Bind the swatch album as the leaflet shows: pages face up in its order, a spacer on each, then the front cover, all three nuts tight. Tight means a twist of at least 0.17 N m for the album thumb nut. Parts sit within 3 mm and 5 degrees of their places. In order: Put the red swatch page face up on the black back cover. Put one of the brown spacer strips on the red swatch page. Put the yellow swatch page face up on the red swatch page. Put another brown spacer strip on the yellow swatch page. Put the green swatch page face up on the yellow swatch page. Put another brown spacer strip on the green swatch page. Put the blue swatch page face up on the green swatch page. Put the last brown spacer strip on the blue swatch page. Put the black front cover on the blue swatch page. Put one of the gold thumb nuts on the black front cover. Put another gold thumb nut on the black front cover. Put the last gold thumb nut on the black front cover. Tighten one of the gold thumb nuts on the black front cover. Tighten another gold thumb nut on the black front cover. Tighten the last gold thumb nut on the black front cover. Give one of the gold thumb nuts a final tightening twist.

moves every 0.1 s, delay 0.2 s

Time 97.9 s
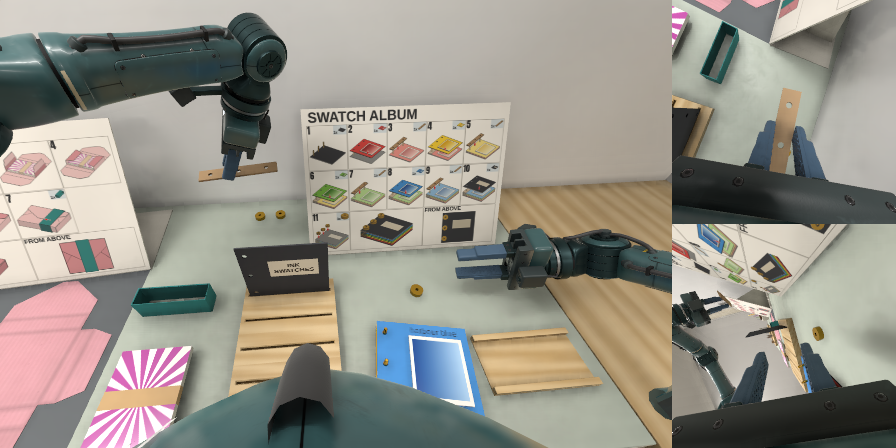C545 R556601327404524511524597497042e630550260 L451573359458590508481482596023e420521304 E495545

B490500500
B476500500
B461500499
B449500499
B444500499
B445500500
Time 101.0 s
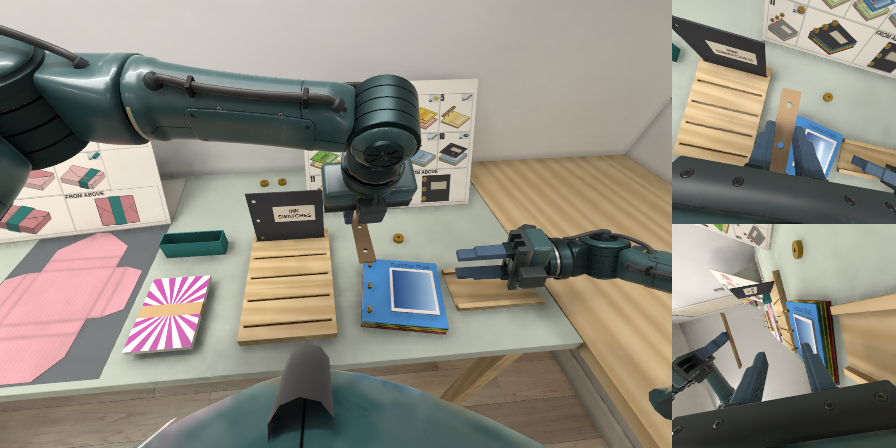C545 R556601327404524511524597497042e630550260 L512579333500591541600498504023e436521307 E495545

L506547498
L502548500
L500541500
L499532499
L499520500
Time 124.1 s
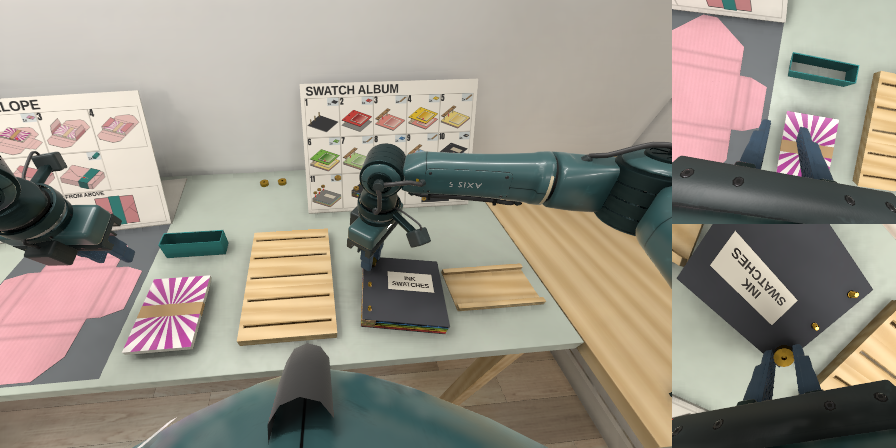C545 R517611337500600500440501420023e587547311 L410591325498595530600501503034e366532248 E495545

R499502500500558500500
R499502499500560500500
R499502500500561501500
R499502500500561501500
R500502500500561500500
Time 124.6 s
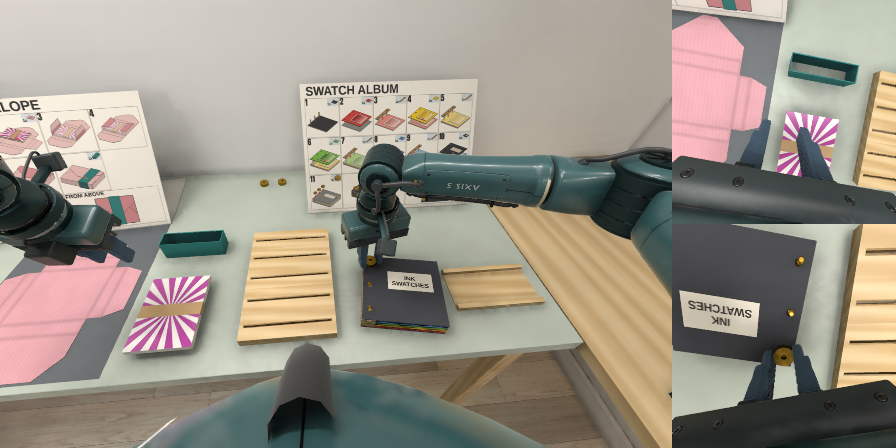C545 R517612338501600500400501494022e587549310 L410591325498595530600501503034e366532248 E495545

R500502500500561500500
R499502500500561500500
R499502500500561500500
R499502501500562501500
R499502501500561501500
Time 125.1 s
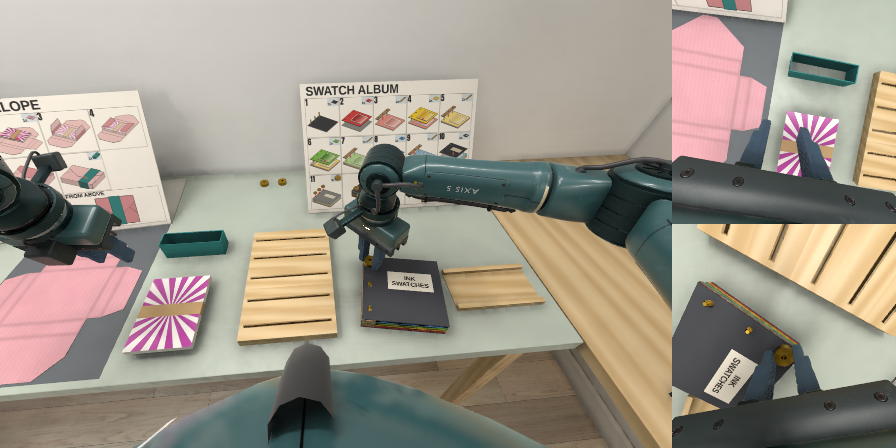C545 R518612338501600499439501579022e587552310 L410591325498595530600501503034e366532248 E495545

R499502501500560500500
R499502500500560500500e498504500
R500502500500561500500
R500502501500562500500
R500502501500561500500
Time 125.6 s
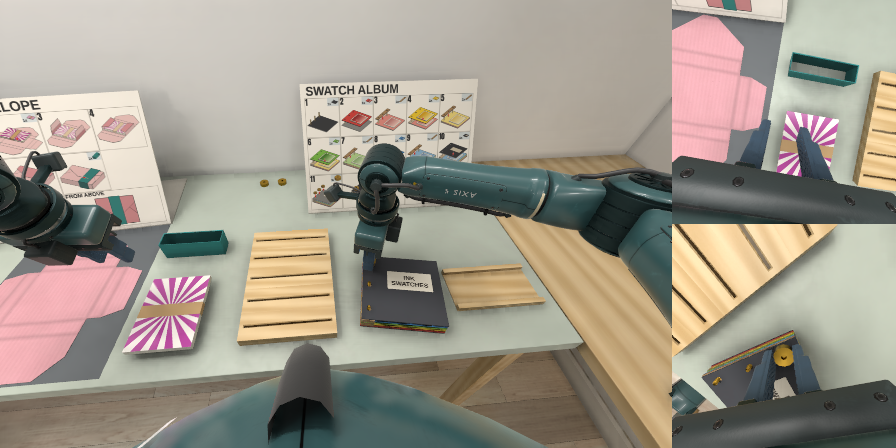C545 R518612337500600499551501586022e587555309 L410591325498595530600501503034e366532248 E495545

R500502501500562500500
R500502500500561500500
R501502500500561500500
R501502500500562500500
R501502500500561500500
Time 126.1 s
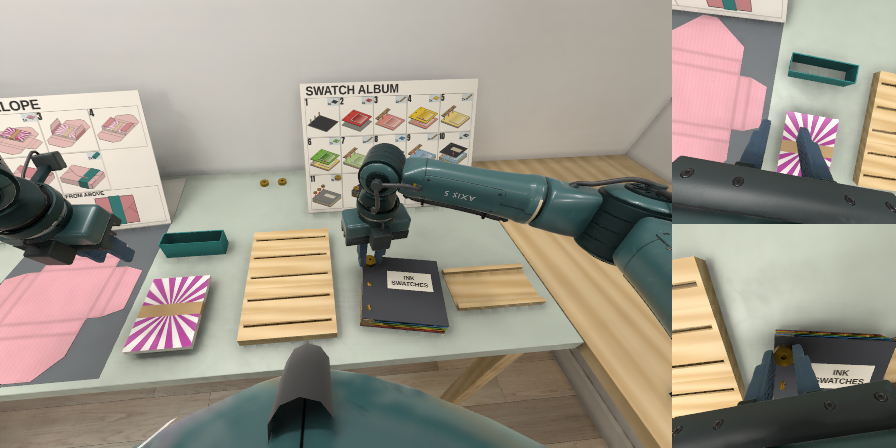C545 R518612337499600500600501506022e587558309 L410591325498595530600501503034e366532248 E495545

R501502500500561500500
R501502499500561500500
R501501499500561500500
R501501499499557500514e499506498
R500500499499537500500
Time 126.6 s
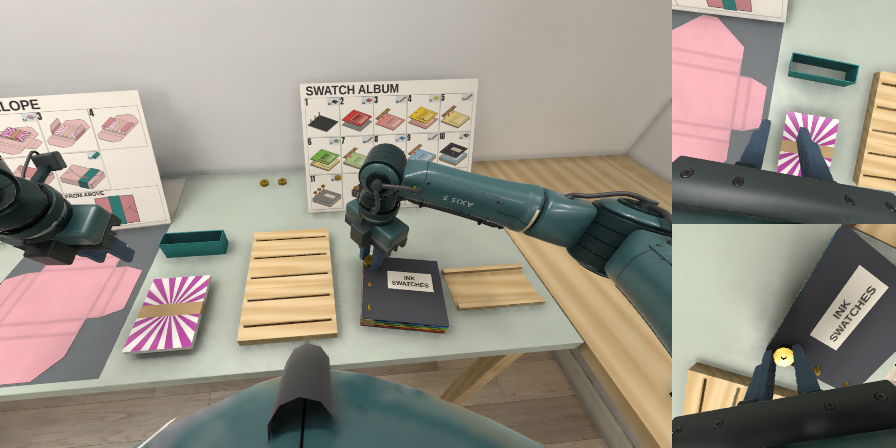C545 R517612337499600501542501409022e586564307 L410591325498595530600501503034e366532248 E495545

R500500499500515500500
hold
hold
hold
R500494500
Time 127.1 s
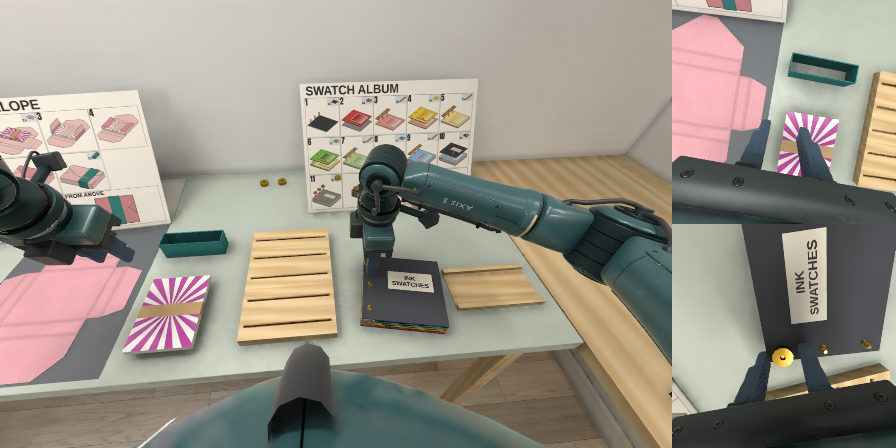C545 R517612337500600501499501400036e586564307 L410591325498595530600501503034e366532248 E495545

R500488500
R500484501
R500486501
R500491501
hold
R500500500
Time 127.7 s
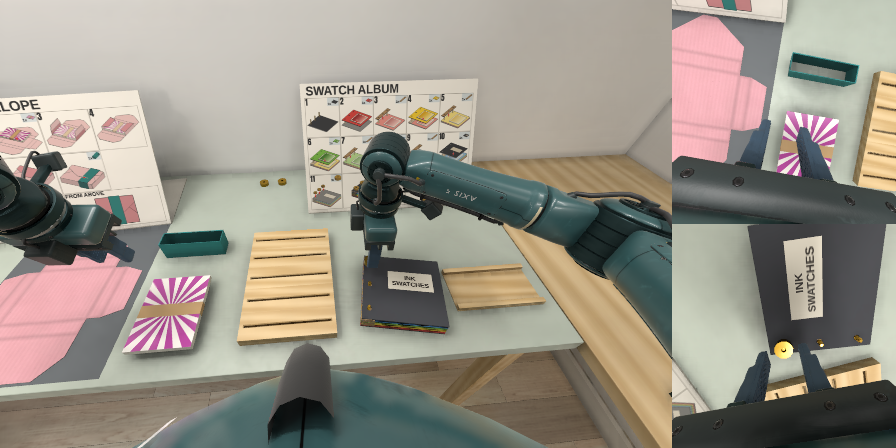C545 R517606337500600501499501400036e586562307 L410591325498595530600501503034e366532248 E495545

hold
B501500500
B505504500
B512510500
B520518500
B527525501
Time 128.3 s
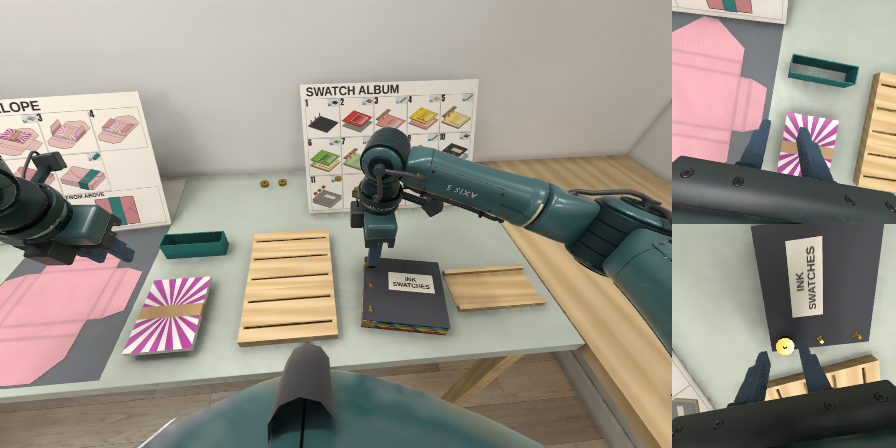C545 R517605338500600501499501400036e586562308 L410591325498595531600501503034e366532248 E495545

B533531501
B537534501
B537534500
B537533500
B534531500
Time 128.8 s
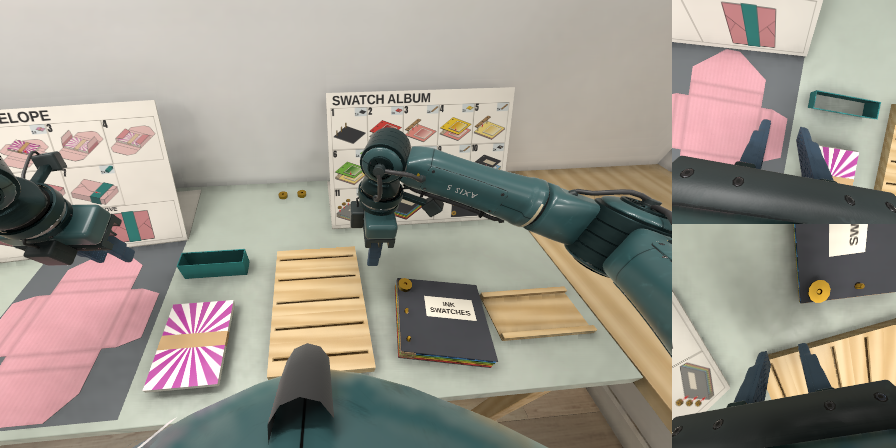C545 R517605337500600501499501400036e588562306 L410591325498595530600501503034e368532246 E495545

B530527501
B524522501
B516514500
B507507500
hold
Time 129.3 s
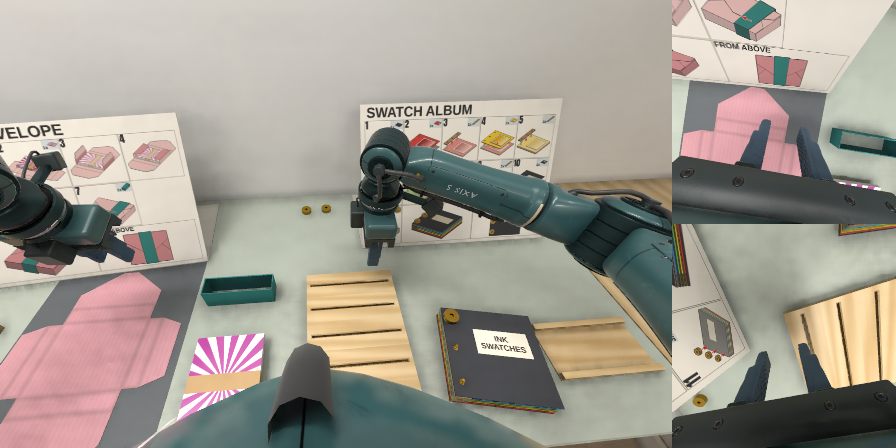C545 R517606337500600501499501400036e587562306 L411591325498595530600501503034e367532246 E495545

hold
hold
hold
hold
hold
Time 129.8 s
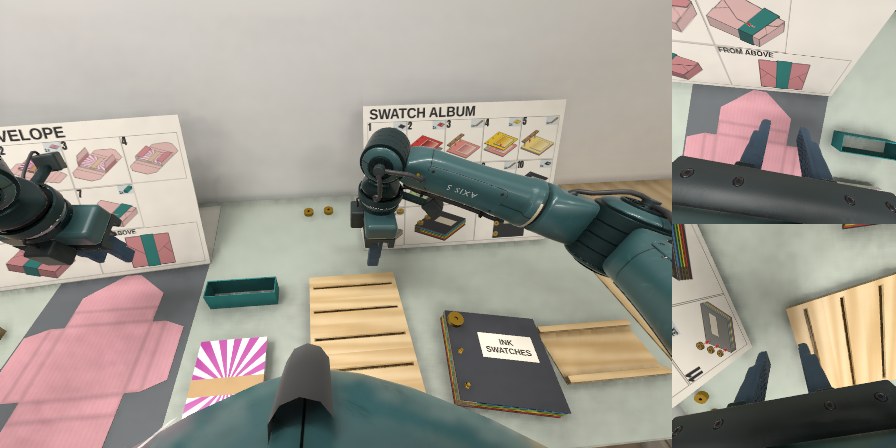C545 R517605337500600501499501400036e586562308 L410591325498595530600501503034e366532247 E495545

R507497500 L505501504500499500500
R515494501 L511503509501498500510
R527489503 L521505518502495501500
R534486504 L530507527503493501500
R531488504 L539509536503491501500
R521493502 L545510540504490501500
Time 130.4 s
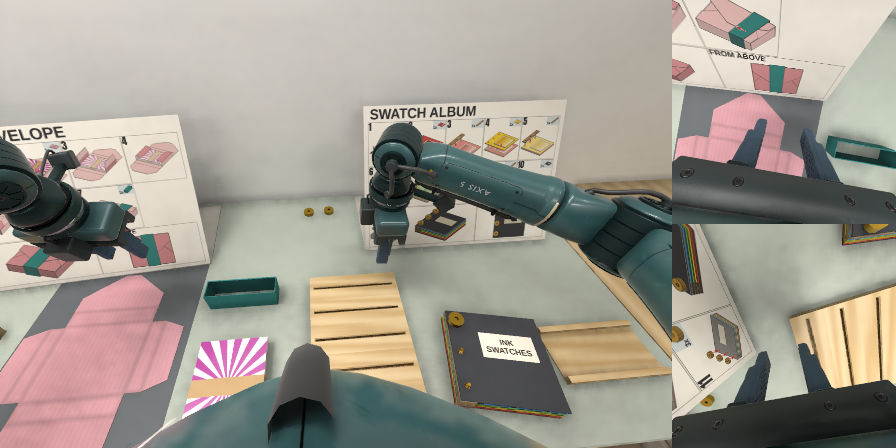C545 R523603338500600501499501400036e591560306 L415592329497595532600501506044e368530254 E495545

R510496501 L548511542504489501500e538495561
L547511541504489501500e544496556
R501500500 L546510540505490501500
L547509541505490501500
L547510540505489501500
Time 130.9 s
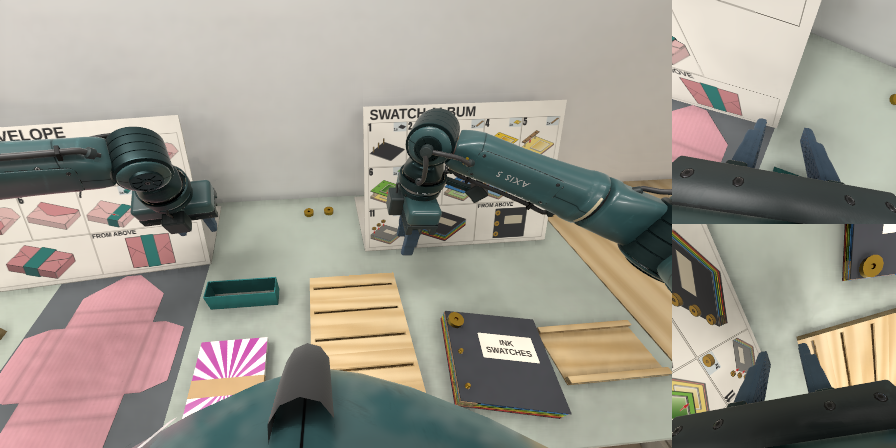C545 R533599339500600501499501400036e598558302 L440598351488592536597502526044e391527289 E495545

L548512540505489501500
L547512540504490501500
L548510542504490500500
Re499500500 L546509540505490500500e569515518
L544510536505490501500
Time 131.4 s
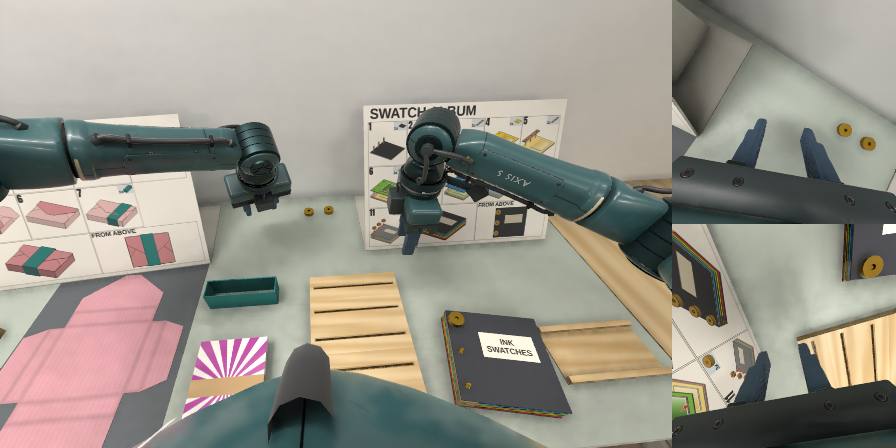C545 R533599339500600501499501400036e598558302 L463603369480589540591502542044e415533304 E495545

L533515528504492501500
L519520517
L507520509501498500500
L501515504
L499508501
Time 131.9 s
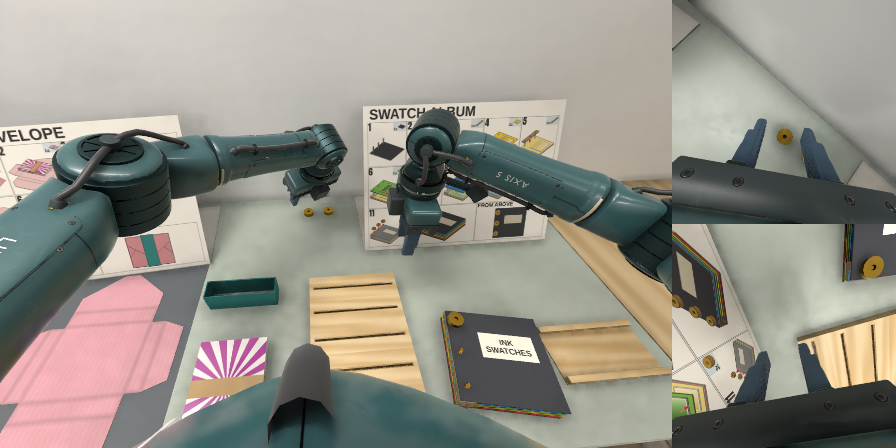C545 R533599339500600501499501400036e598558302 L482612385473587541583500555044e449545309 E495545

hold
hold
hold
hold
hold
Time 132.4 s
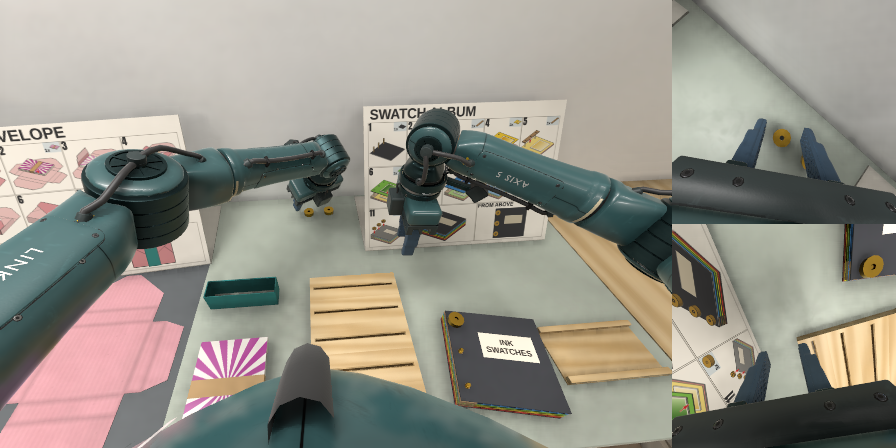C545 R533599339500600501499501400036e598558302 L482615386473587541583499556044e449546308 E495545

hold
R500500499
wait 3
L502504499500500500494
L504508497
L504512498
L502512500
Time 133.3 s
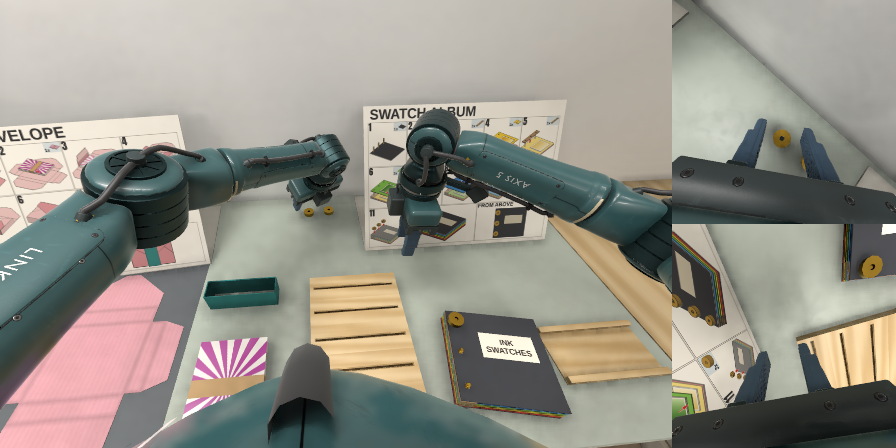C545 R533599338500600501499501400036e598558302 L482615386473587541583499556040e449546308 E495545

L501509500
L500506500
hold
L500501500
hold
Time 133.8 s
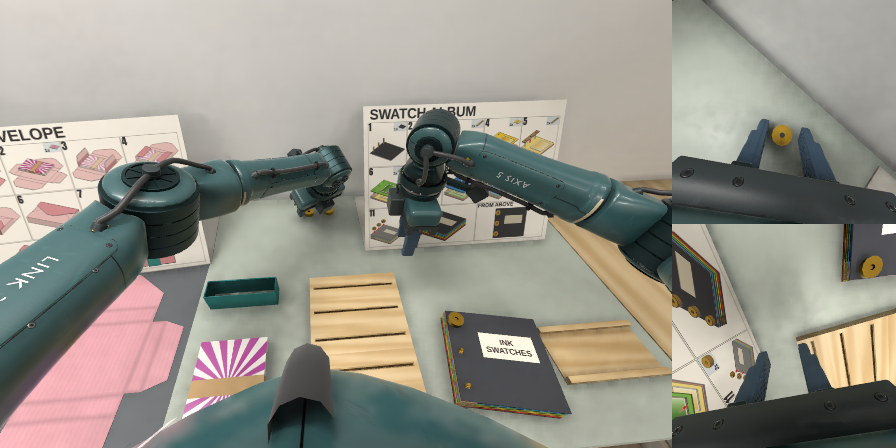C545 R533599338500600501499501400036e598558302 L483620385473587541583499556038e451550308 E495545

L500500500500500500462
hold
L500500500
hold
hold
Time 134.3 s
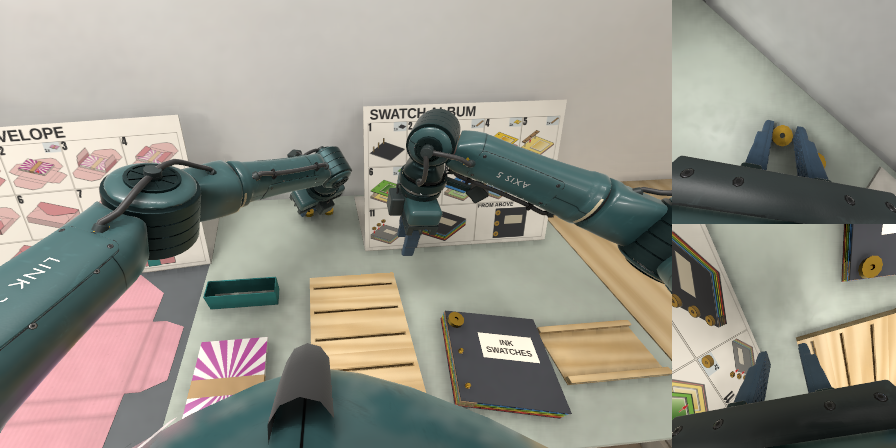C545 R533599338500600501499501400036e598558302 L483620385473587541583499556024e451550308 E495545

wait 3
R498501499501496499500 L500493500
R494502499503490498508 L500486499
R487503497505481495500 L496477496
R481505496508472493500 L489473490500500499500e472475504
R476506495510465491500 L474476480499500498500
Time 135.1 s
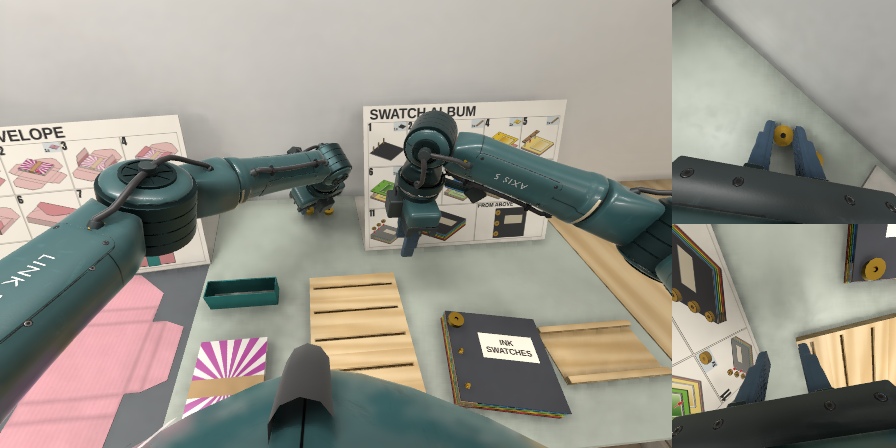C545 R531600338502600504509503400041e596558303 L483616385473587541583499556023e448546309 E495545

R472507495511461490500 L462481470498501496500
R470507494511458490500 L453485463497501495500
R469508494512457489500 L449485460497501495500
R468507493512457489500e481495510 L450487459497500495500
R467508493512457489500e480493510 L450488460497500495500
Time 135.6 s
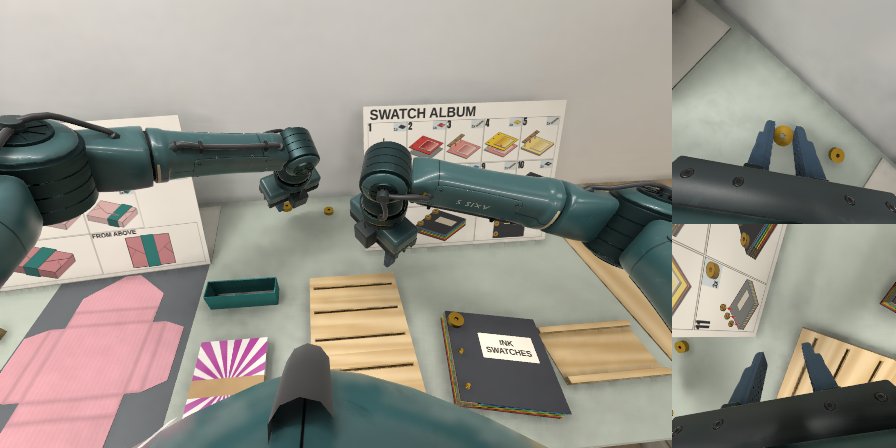C545 R518604335509596526570512430044e586558309 L466605372478589540584496555023e417535305 E495545

R468506496511459491500e482492508 L451489460496501495500e442488463
R471506500509464492500 L452488459496501495500e446489458
R477505509507473493500 L452487458497500495500
R484505518505482495500 L451487458497500495500
R490504527502491498500 L449487459497501495500
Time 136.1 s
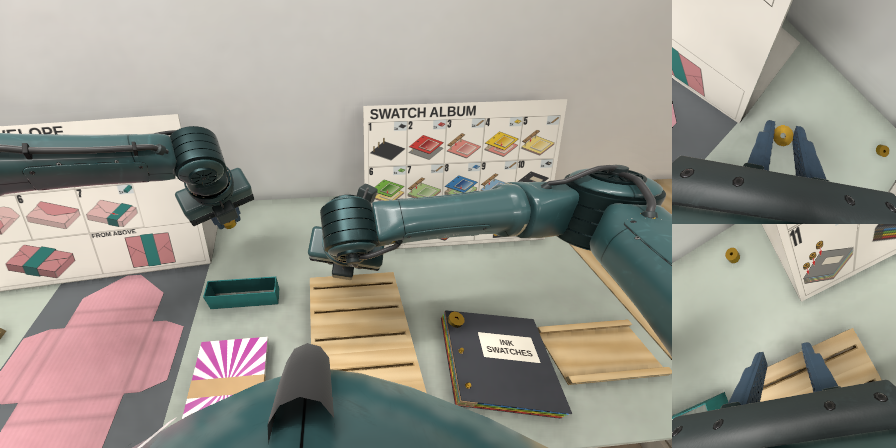C545 R503607333500589546599505490044e578554313 L443599353486592537584491554023e392529290 E495545

R495504533501497500500 L450487459497501495500
R496504536 L453489462497501495500
R496504536 L460491468498501496500
R497504537 L471494477498500497500
R498504537 L483497485
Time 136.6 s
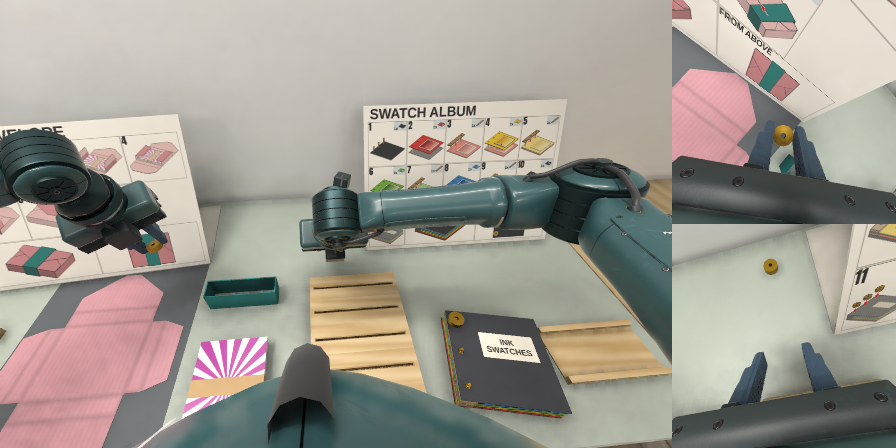C545 R498609347496586550600500508044e574553314 L418592332496594533583485553023e370531259 E495545

R498504538 L492499493
R497504538 L497499498
R497504537e484497503
R497504536
R497503535
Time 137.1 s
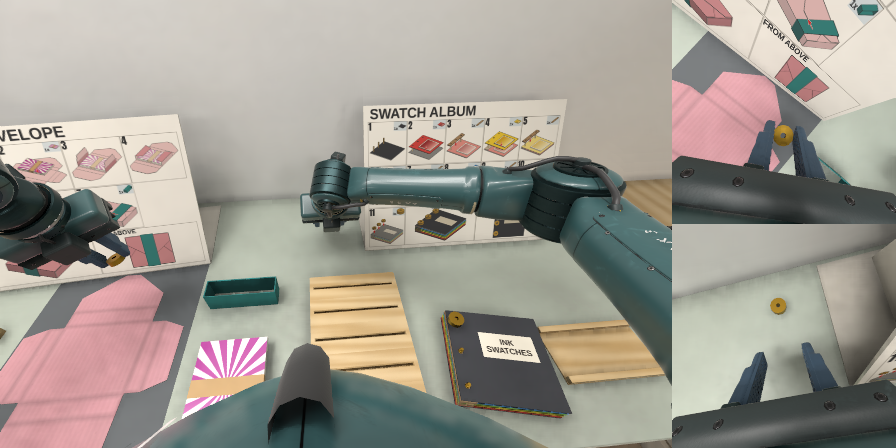C545 R497612367496587550600501507044e569554315 L410590325498595531583484553023e366533247 E495545

R497504533 L500501500
R498503526
R499502517
R499501508
R500500502
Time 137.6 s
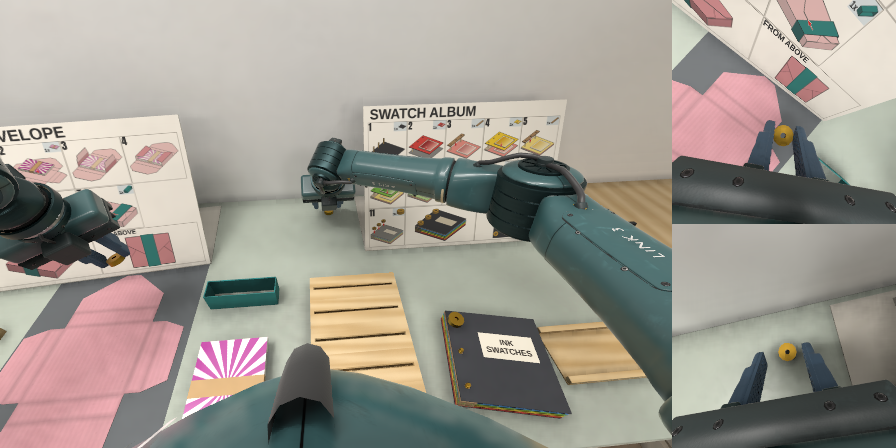C545 R496614385496587550600501507044e558554316 L410591325498595531583484554023e366533247 E495545

hold
hold
R501503499
R501507498500500500494
R502511498
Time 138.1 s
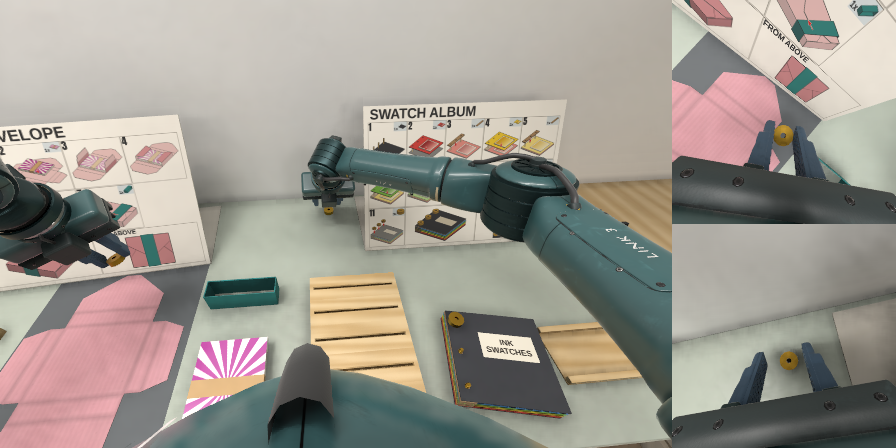C545 R496614386496586550600501507044e558554316 L410591325498595531583484554023e366533247 E495545

R502511499
R501509500
R500506499
R500503499
hold
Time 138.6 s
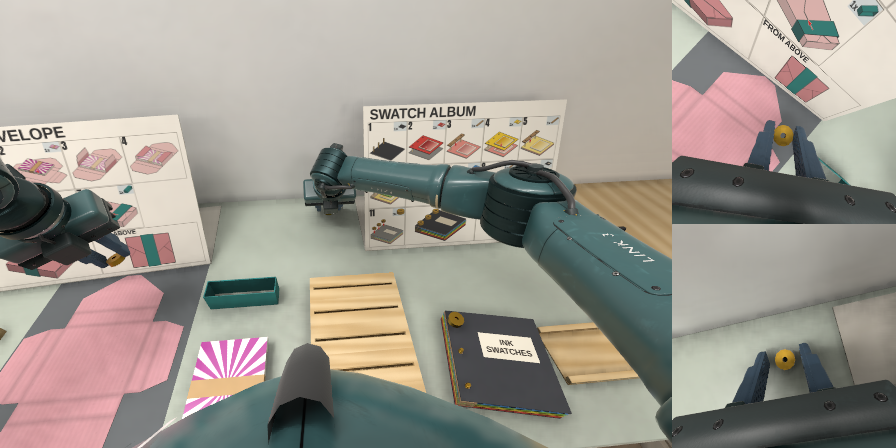C545 R496618385496586550600501507038e558556316 L410591325498595531583484554023e366533247 E495545

hold
R500500500500500500462
hold
hold
hold
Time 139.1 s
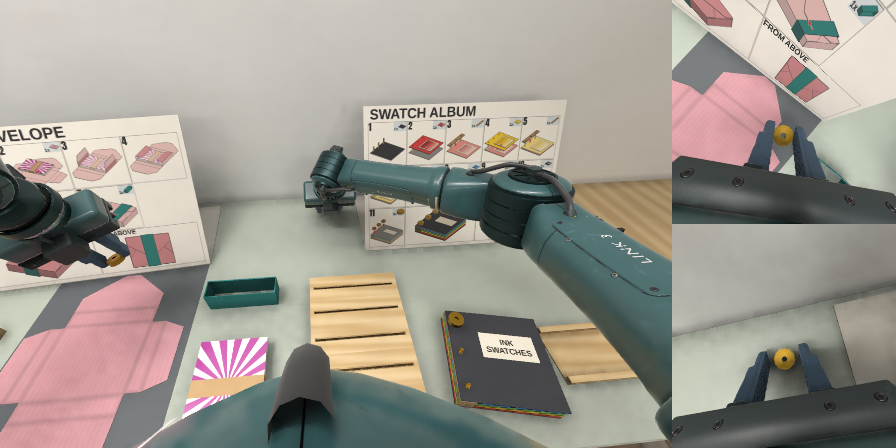C545 R496619385496586550600501507028e558557315 L410591325498595531583484554023e366533247 E495545

hold
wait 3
R500492499
R500484495
R501481483
R502486470
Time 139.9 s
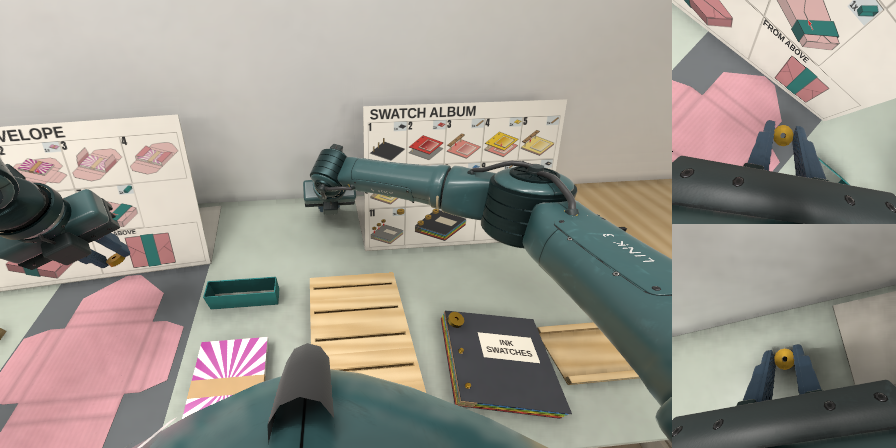C545 R496617385495586550600501507023e558556315 L410591325498595531583484554023e366533247 E495545

R503492462
R503495458
R503496456
R503497454
R503497455e513498498
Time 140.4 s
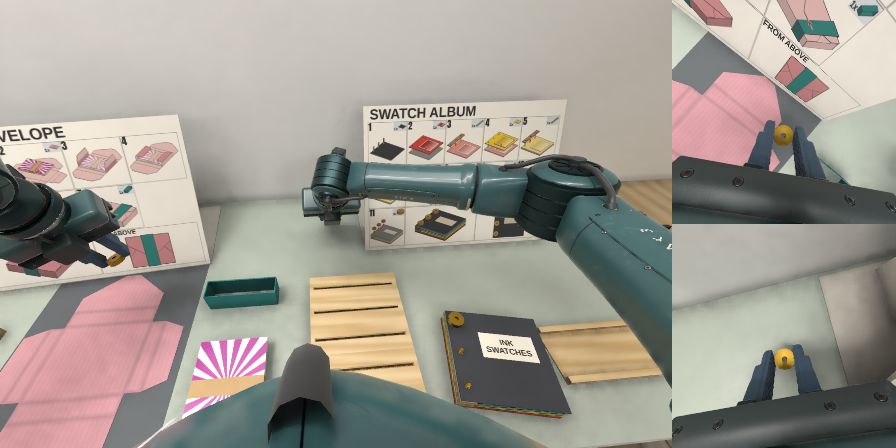C545 R497611365495586551600501508023e570553315 L410591325498595531583484554023e366533247 E495545

R504496456e511498498
R504495456e510499498
R504494456e507501498
R503495461e503501499
R503497467e501502499
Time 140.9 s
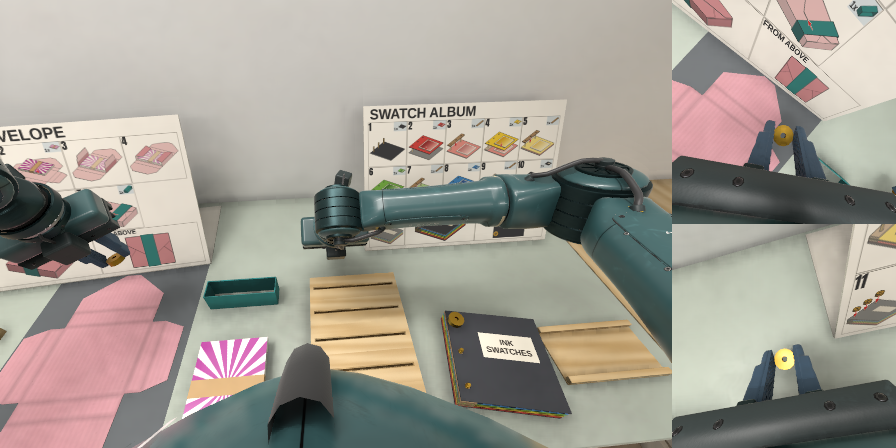C545 R499609344495586551600501508023e575553314 L410591325498595531583484554023e366533247 E495545

R502499477e500501500
R501499485
R500499493
hold
hold
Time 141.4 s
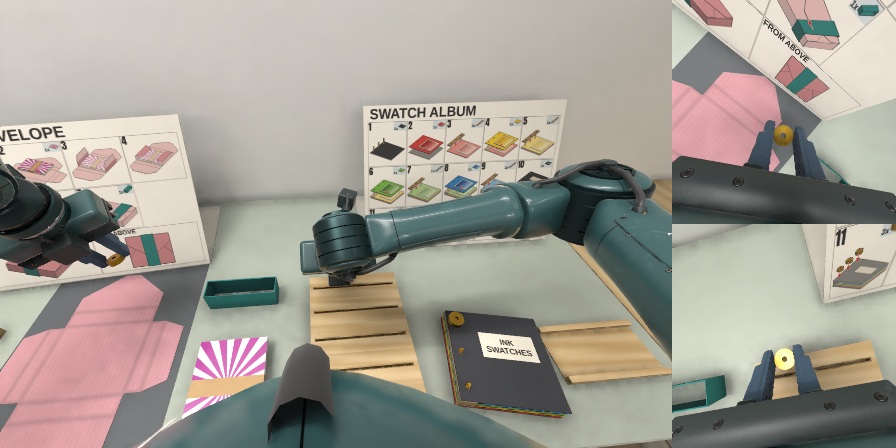C545 R500607331495586550600501507023e576553313 L410591325498595531583484554023e366533247 E495545

hold
B498498500
B492493500
B485486500
B477479500
B471473500
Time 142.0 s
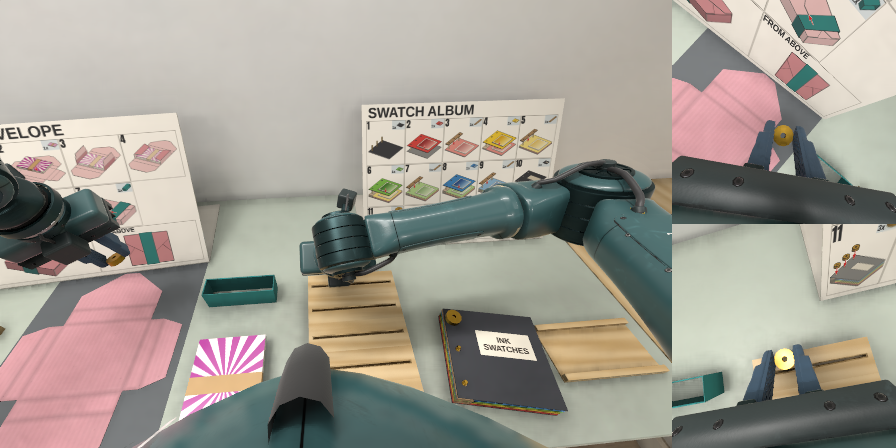C545 R500607331496587550600501507023e576553314 L410591325498595531583484554023e366533247 E495545

B466468500
B464466500
B464466500
B465467500
B469471500
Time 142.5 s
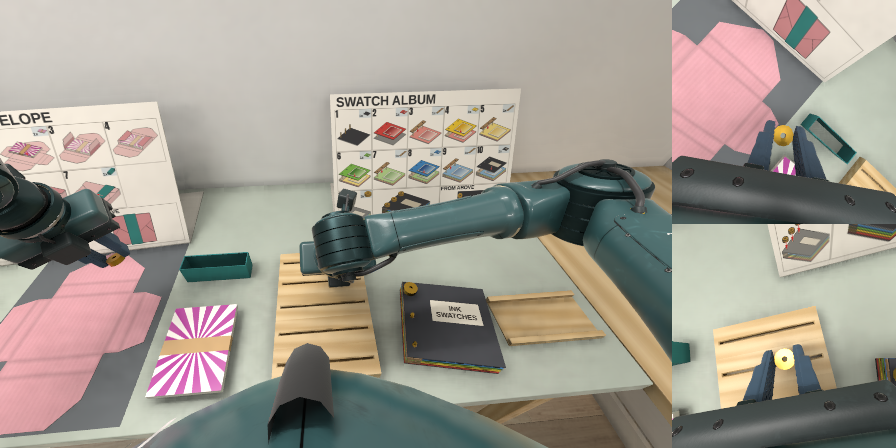C545 R500607331496586550600501507023e574553315 L410591325498595531583484554023e364533249 E495545

B473475500
B480481500
B488489500
hold
hold
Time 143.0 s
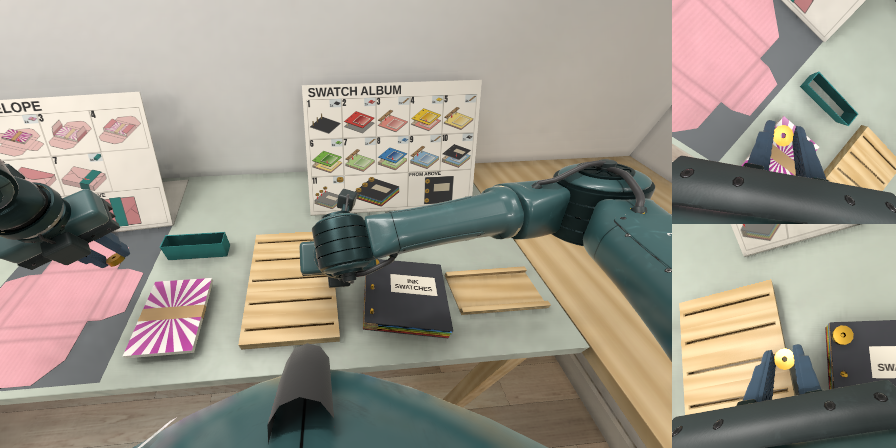C545 R500607331495586550600501507023e576554314 L409590325498595531583484554023e365533247 E495545

hold
hold
hold
R503498500498490499500
R506497501496479498500
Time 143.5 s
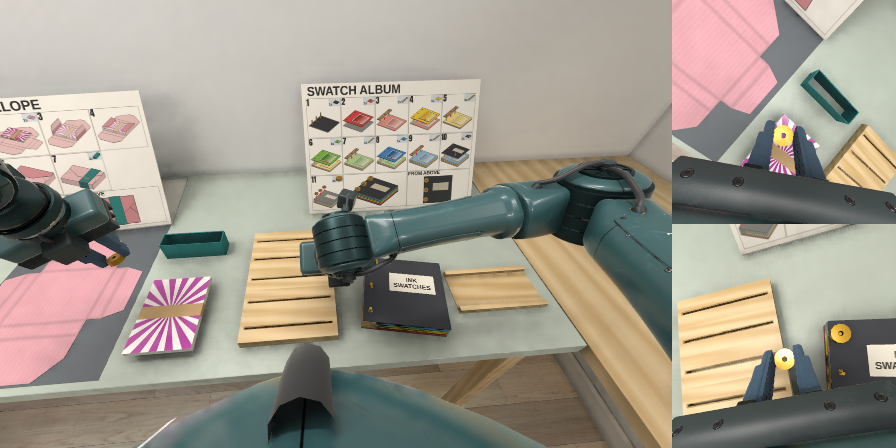C545 R500607331496586550600501507023e576553314 L410591325498595531583484554023e366533247 E495545

R512495500495467498500
R515494498495460499500
R520492494497455500500
R522491490499454502500
R523492486502456504500e546486469
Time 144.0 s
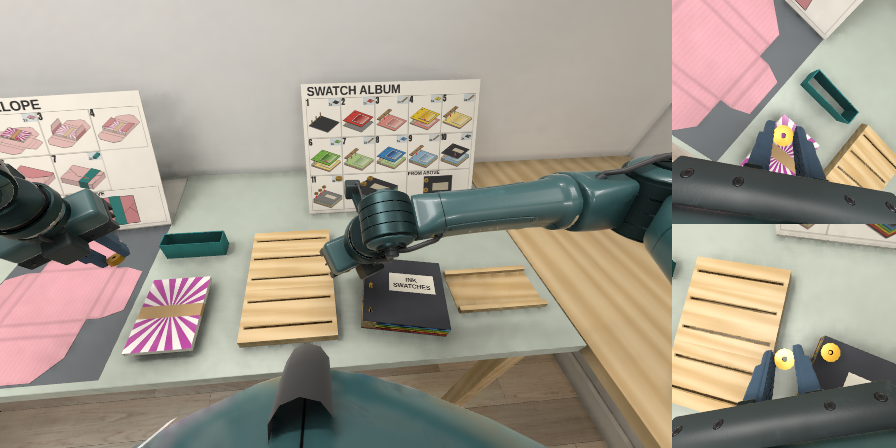C545 R505605331476590537584500554023e590548309 L410591325498595531583484554023e366533247 E495545

R522494484504460505500
R516502488503472504500
R507510493502485502500
R502513498
R500510500
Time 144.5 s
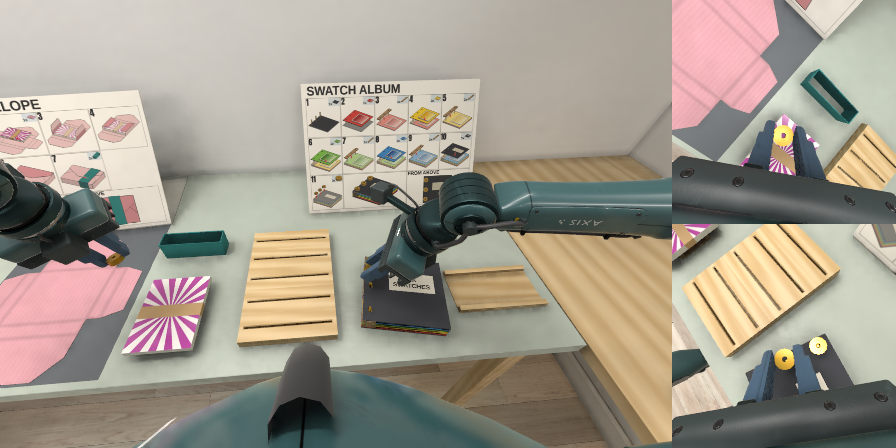C545 R516604325452586516533501595023e612544294 L409590325498595531583484554023e366533247 E495545

R500506500
hold
hold
hold
R500499500500499500500
R500500500
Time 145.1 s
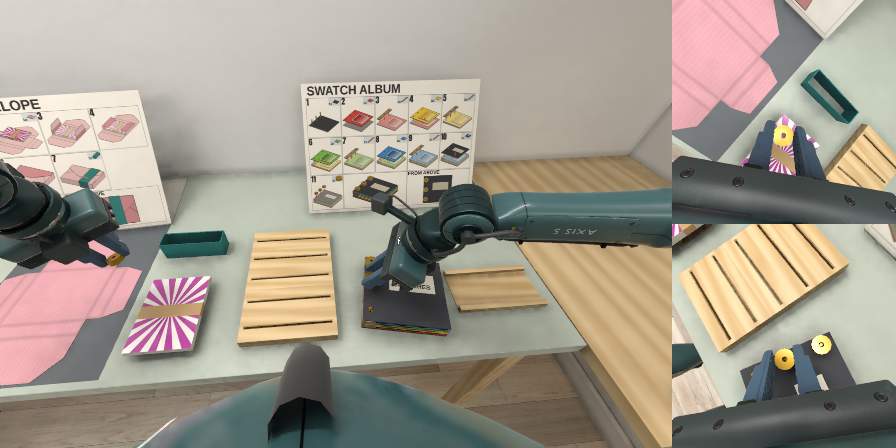C545 R516607325452586516531500595023e612545294 L410590325498595531583484554023e366533247 E495545

R500501500500500500500
R500503500
R500504499
R500506499
R500506500
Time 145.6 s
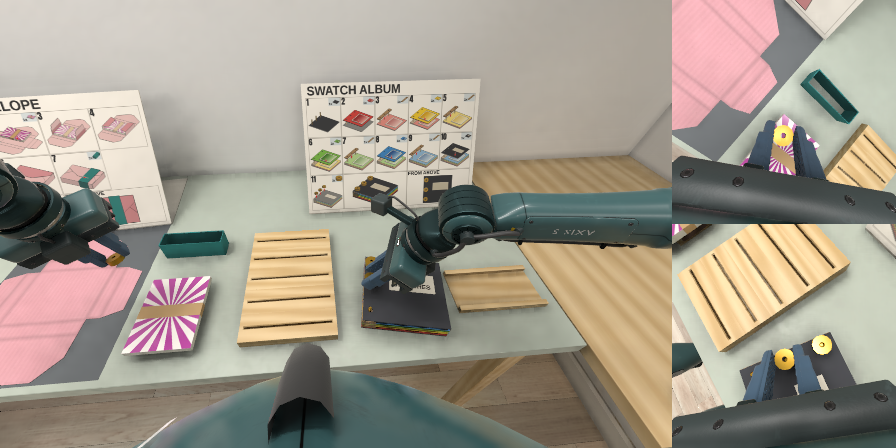C545 R516608324452586515531500595023e612545294 L410590325498595531583484554023e366533247 E495545

R500506500
R500505500
R500505499
hold
hold
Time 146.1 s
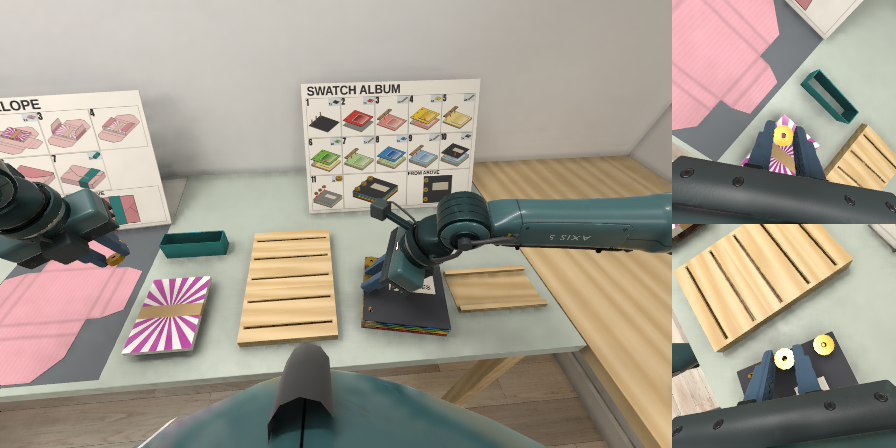C545 R516609325452586516531500595022e611546294 L410590325498595531583484554023e366533247 E495545

R501501499
R501499499
R501500499
R501501500
R501503500
R501504500
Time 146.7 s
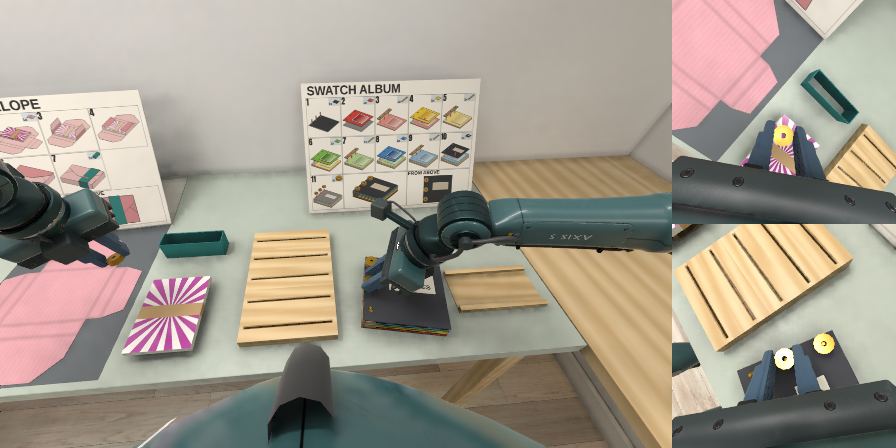C545 R516609324452586515531500595022e611546294 L410590325498595531583484554023e366533247 E495545

hold
hold
R500498499
R500495499
hold
R499499500
